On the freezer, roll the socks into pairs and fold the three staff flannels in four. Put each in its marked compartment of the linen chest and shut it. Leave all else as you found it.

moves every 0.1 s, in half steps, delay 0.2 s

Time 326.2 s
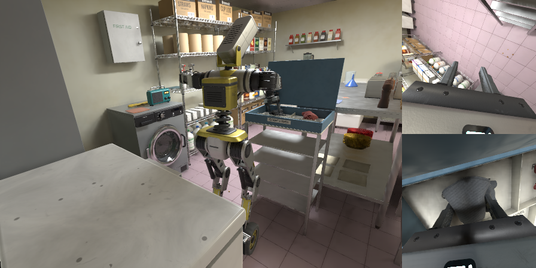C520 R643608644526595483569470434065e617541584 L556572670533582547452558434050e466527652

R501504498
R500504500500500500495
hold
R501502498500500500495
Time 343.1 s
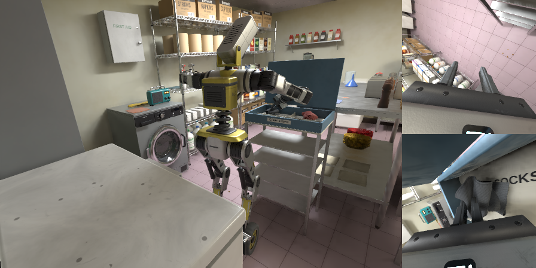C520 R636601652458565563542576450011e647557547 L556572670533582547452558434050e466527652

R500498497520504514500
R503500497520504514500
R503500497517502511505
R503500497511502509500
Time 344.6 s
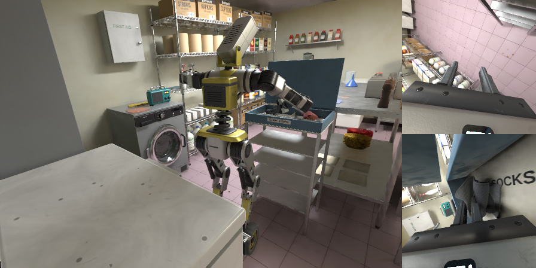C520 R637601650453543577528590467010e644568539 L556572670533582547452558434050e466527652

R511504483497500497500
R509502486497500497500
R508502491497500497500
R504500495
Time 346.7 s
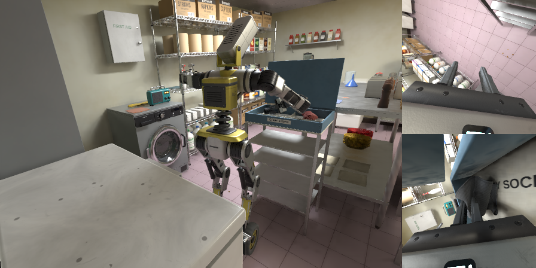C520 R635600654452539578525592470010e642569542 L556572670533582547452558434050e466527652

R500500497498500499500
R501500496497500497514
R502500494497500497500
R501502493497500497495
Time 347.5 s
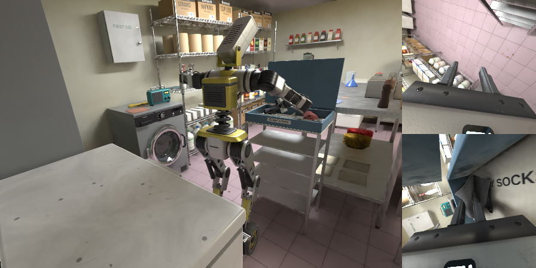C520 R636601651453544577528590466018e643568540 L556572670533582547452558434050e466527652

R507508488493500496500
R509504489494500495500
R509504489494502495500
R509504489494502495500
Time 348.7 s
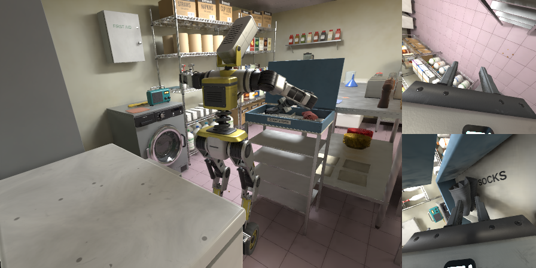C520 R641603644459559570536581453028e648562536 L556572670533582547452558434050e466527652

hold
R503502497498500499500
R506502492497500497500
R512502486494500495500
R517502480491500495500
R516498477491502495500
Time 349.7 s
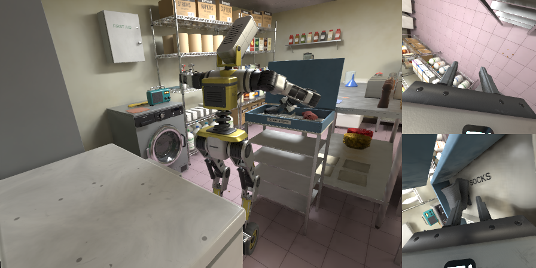C520 R645603638462566565539575447032e651558532 L556572670533582547452558434050e466527652

R510476485496500499500
R507478485494500498500
R505480488493500496504
R502478488494500495500
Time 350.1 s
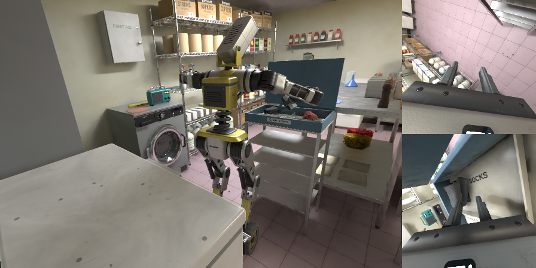C520 R648598634464569563541572444032e653555529 L556572670533582547452558434050e466527652

R502478486494500495500
R503478487491502495500
R502478488491500495500
R502476491494500495500
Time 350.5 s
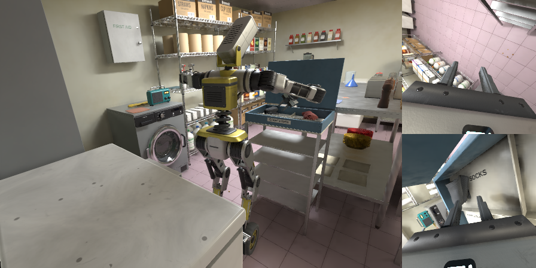C520 R648594632466573560543568441036e654552528 L556572670533582547452558434050e466527652

R502476491493500496505
R501474490493500496500
R498474490492500494500
R498472490492500494500e506476502
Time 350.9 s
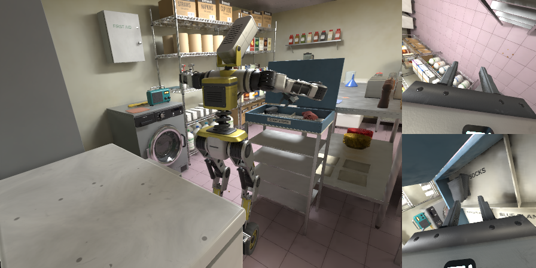C520 R649588630469577555545563437041e655548528 L556572670533582547452558434050e466527652

R499474492493500496500e506474502
R499480494494500498500e503484503
R498488496497500497503
R498492499
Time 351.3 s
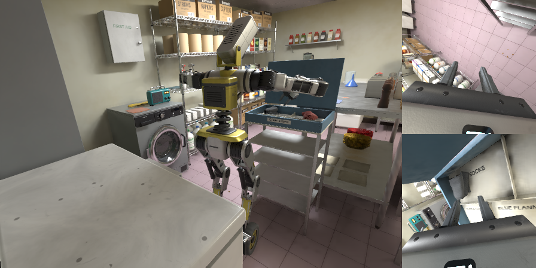C520 R648583628472581551547558433041e656543528 L556572670533582547452558434050e466527652

R500498500500500500497
hold
hold
hold
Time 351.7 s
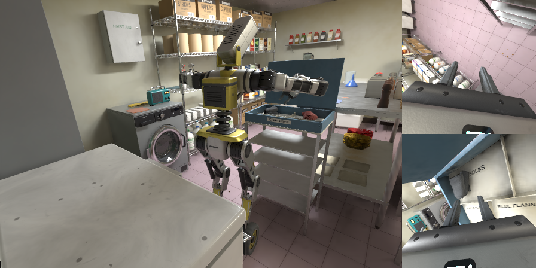C520 R648582627473582550548557433040e656542528 L556572670533582547452558434050e466527652

hold
R499498502
R495494503502502504500
R487488510505504509500
R477482515508508515500e501496498
R466472521512510523500e503490497
R460460526514512530500e501496496
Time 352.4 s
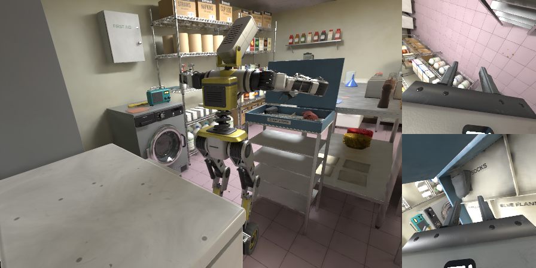C520 R647580628471580552545560433040e656543528 L556572670533582547452558434050e466527652

R454452530515516538500e501496498
R451440534517518545500e501496496
R451430534518522554500e502492494
R455420532517524561500e501496496
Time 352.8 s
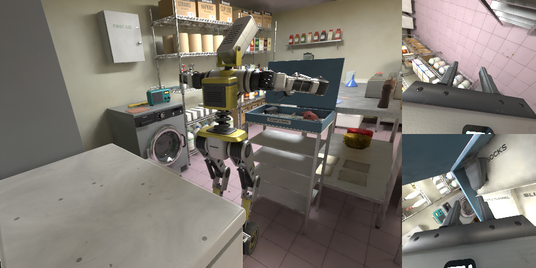C520 R638572634460567563524574437040e657541528 L556572670533582547452558434050e466527652

R462412530513526568500e501496496
R472408531511530574500e502492494
R484408528506532580500e502492494
R498410524502534585500e501496496
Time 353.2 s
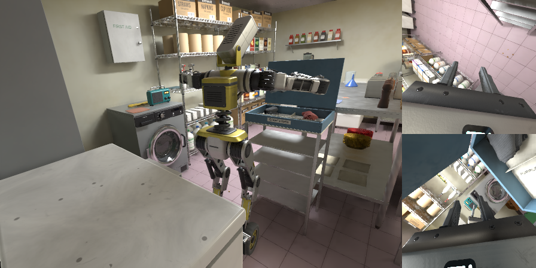C520 R628555641449538577477581446040e657540527 L556572670533582547452558434050e466527652

R515418523498536592500e501494496
R529434519493536596500e502492491
R541454516489538598500e502492491
R552470510486540598500e502492491
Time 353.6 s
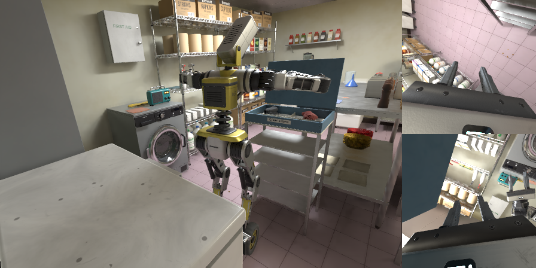C520 R629535647461502592416540463040e658537525 L556572670533582547452558434050e466527652

R560486500483542598500e502492488
R562498492482544600500e502490488
R558522483477544596500
R552544473476544592500
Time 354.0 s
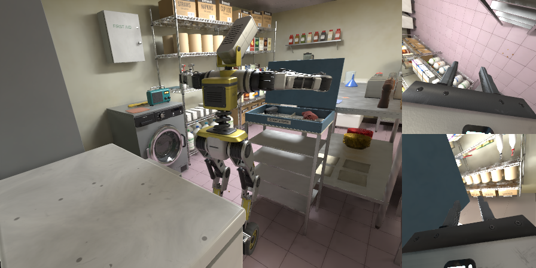C520 R638529649488494599403477487040e658536523 L556572670533582547452557434050e466527652

R542558462474544588500
R529570453472544581500e501490490
R518576444469544571500e501488490
R507578438467544564500e501490493
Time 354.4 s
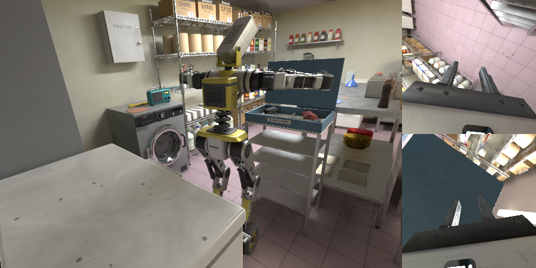C520 R649537643519514597443421523040e658534520 L556572670533582547452558434050e466527652

R498576431468542557500e499492494
R492570428469540550500e502494488
R488562427471536541500e499490494
R484554432472532534500
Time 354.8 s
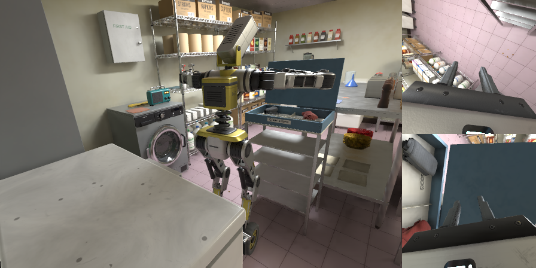C520 R651554630533549581498415552040e658532518 L556572670533582547452558434050e466527652

R484544437473528527500
R485534443476522522500
R487526453482518516500
R491520464485514511500
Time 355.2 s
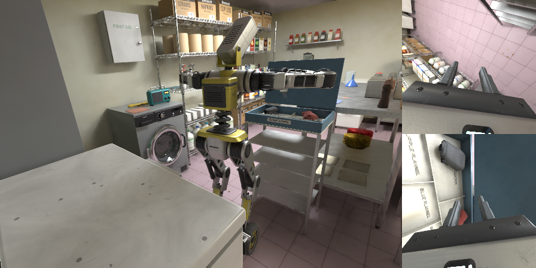C520 R648566615535572560534431564040e658531516 L556572670533582547452557434050e466527652

R494512476489508507500
R496506489495504503500
hold
R500500500
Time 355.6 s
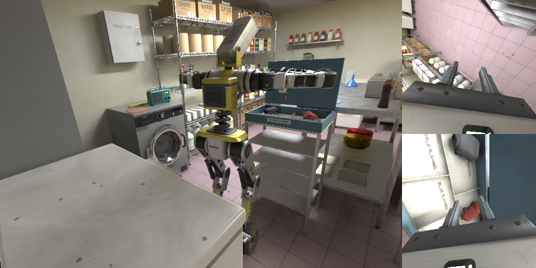C520 R646570606533582547547442567040e658531515 L556572670533582547452558434050e466527652

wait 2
R500496500 L500496500
R500484500e500480500 L500484500e500484500
R500468500e500464500 L500468500e500468500
R500454500e500456500 L500454500e500458500
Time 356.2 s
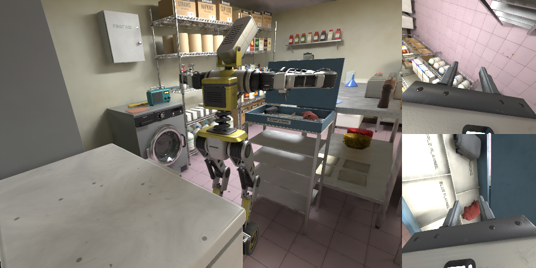C520 R645570606533582547548443567040e658531515 L556572670533582547452557434050e466527652

R500450500e499456502 L500450500e500456500
R500452500e499454502 L500452500e500454500
R500456500e500454500 L500456500e500454500
R500458500e500458500 L500458500e500456500
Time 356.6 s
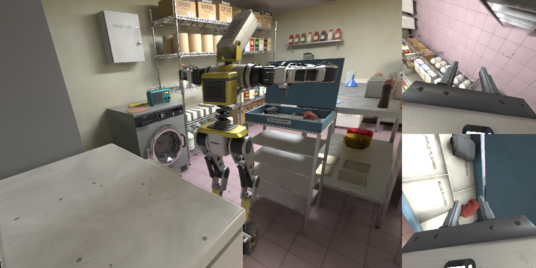C520 R645561606533582547547443567040e658522515 L556563670534582547452558434050e466519652

R500466500e500462500 L500468500e500462500
R500484500e500474500 L500484500e502474501
hold
hold
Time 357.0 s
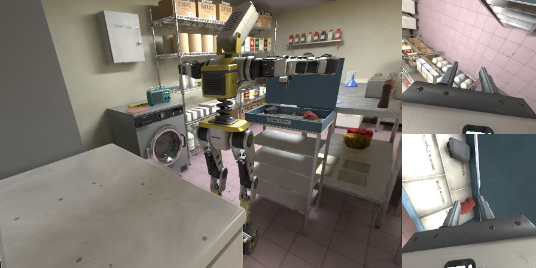C520 R645552606533582547547443567040e658513515 L556554670533582547452558434050e466510652

hold
hold
hold
B500500502
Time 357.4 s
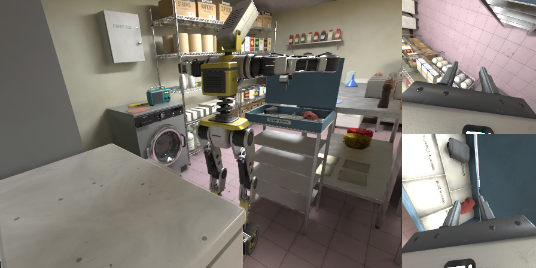C520 R645552606533582547548443567040e658512515 L556554670533582547452557434050e466508652

B500500505
B500500510
B500500515
B500500520
B500500524
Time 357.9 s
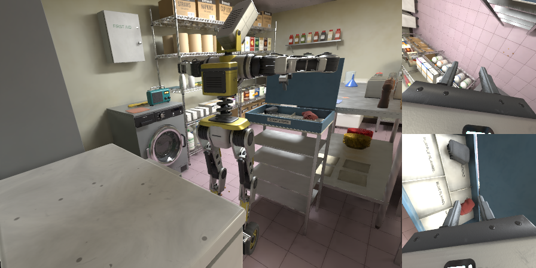C520 R644552608532582547546443568040e659512517 L554554671533582547453557433050e464508651

R499500501 B500500528
L497500500 B500500532
B500500537
B500500541
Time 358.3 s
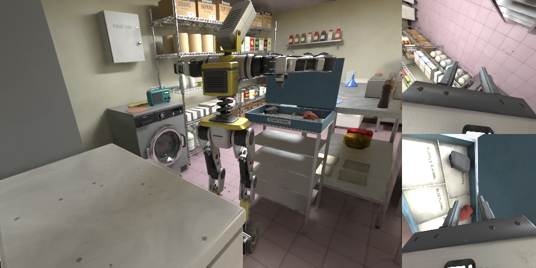C520 R639551616529582549542443571040e660512526 L545554672529582550458558430050e456508646

B500500545
B500500549
B500500553
R498498501 B500500556
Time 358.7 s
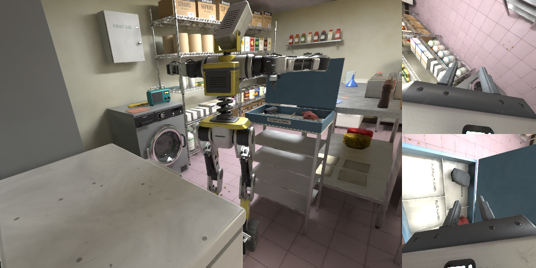C520 R628552630522582553531443576040e661512547 L526554672522582553468558425050e440508633

B500500559
B500500563
R500500500 B500500566
B500500569
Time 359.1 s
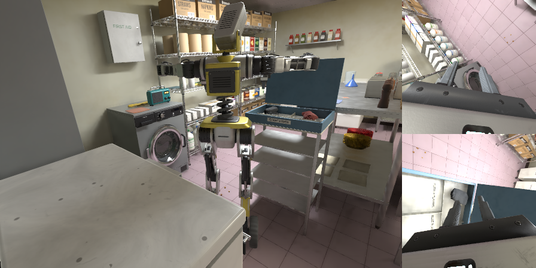C520 R611551645512582556518443580040e657512570 L503554669513582556482558420050e425508615

B500500572
B500500575
L498500499 B500500577
B500500578
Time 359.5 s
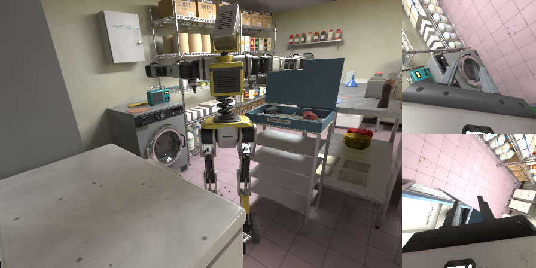C520 R590551658502582557503443582040e651512590 L480554662502582558497558418050e415508597

B500500580
B500500582
B500500584
B500500585
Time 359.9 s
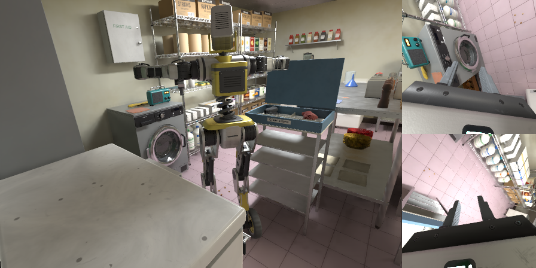C520 R557551670486582555481443580040e631512623 L449554644487582556519558420050e403508560

B500500586
B500500587
R498500500 B500500587
B500500587
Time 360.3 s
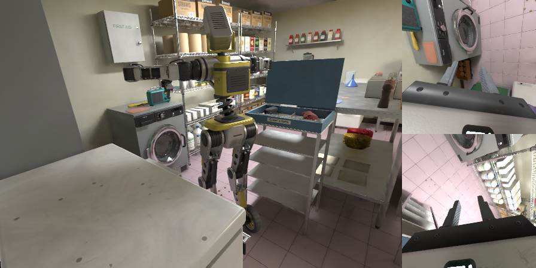C520 R527551672474582551463443573040e613512641 L428554623475582552536558427050e402508534

R500500500 B500500587
B500500587
B500500587
B500500586
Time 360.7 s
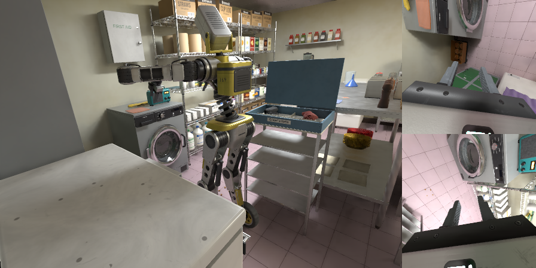C520 R492551666462582543445443561040e584512659 L410554593462582543554558439050e408508501

B500500585
B500500583
B500500582
B500500580
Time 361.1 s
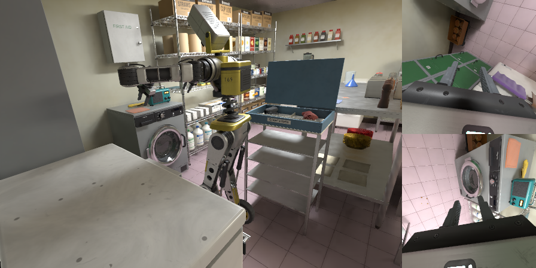C520 R461552652452582531431443545040e551512668 L401554560452582532568558455050e423508470

B500500578
B500500576
B500500574
B500500572
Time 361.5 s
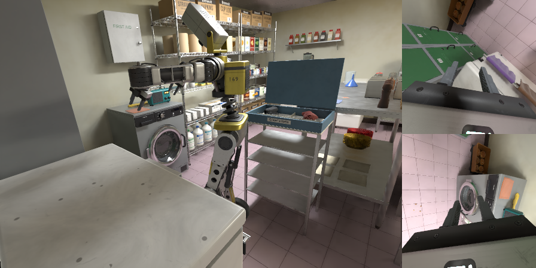C520 R436552632446582519423443527040e520512669 L400554527446582519577558472050e443508446

B500500569
B500500565
R501500502 B500500562
L499500503 B500500559
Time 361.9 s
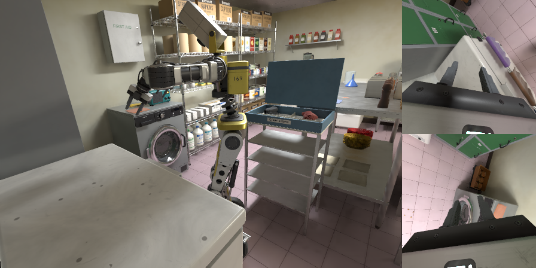C520 R419551609443582507418443510040e492512664 L406554499443582507581558490050e466508429

B500500556
B500500552
B500500548
B500500544
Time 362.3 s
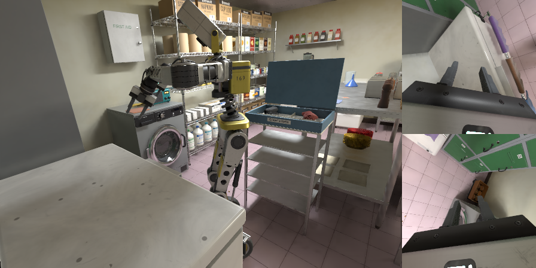C520 R409551588443582496418443495040e471512655 L415554478443582497582558505050e486508419

B500500540
B500500536
R500500502 B500500532
B500500528
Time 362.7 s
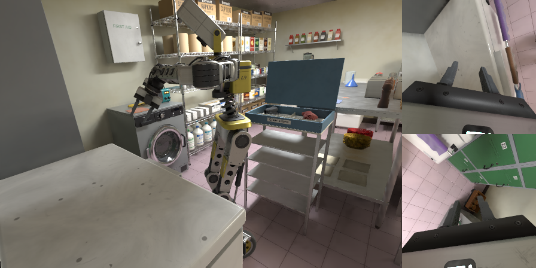C520 R403552571444582489420443484040e456512645 L425554462444582489580558516050e503508414

B500500523
B500500518
R500500502 L498500502 B500500514
B500500509
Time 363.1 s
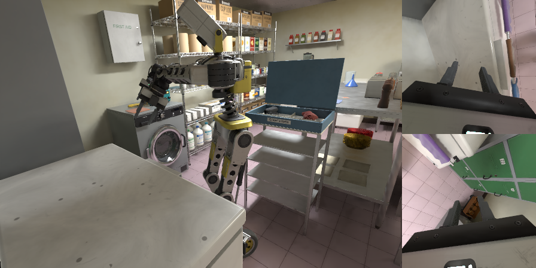C520 R401551560445582484421443477040e447512639 L432554454445582484579558523050e514508412

B500500505
B504500507
B515500521
R498500498 B529501539
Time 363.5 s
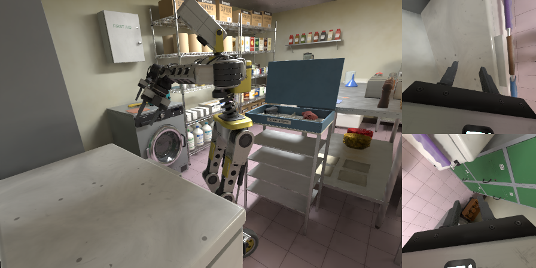C520 R401552556446582482422443474040e444512636 L435554451445582482578558525050e518508412

R497502494 L496504496 B538502551
L498504496 B539502553
B533501545
B521501529
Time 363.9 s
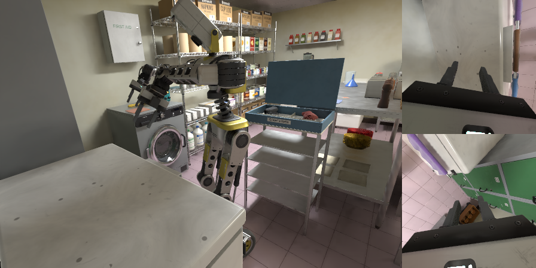C520 R390551539448582476425443467040e425512623 L434554438447582477575558533050e521508407

hold
R503498505 L501496504
hold
hold
